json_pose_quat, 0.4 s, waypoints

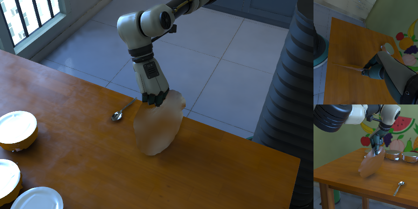R 422 -433 159, -9 -6 -99, 57 81 -10, 0, tips 14 42 126, 16 55 126, 7 44 66, -10 42 59, -22 40 53. Camera 1053 -134 858, -63 -30 -71, -44 90 2
{"arm": {"position": [0.422, -0.433, 0.159], "rotation": [0.033, -0.302, -0.952, 0.044], "gripper": 0.000, "thumb": [0.014, 0.042, 0.126], "index": [0.016, 0.055, 0.126], "middle": [0.007, 0.044, 0.066], "ring": [-0.010, 0.042, 0.059], "little": [-0.022, 0.040, 0.053]}}

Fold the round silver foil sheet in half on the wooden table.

{"arm": {"position": [0.459, -0.438, 0.186], "rotation": [0.030, -0.158, -0.985, 0.067], "thumb": [0.015, 0.052, 0.123], "index": [0.018, 0.043, 0.123], "middle": [0.007, 0.044, 0.067], "ring": [-0.010, 0.042, 0.058], "little": [-0.021, 0.040, 0.053]}}
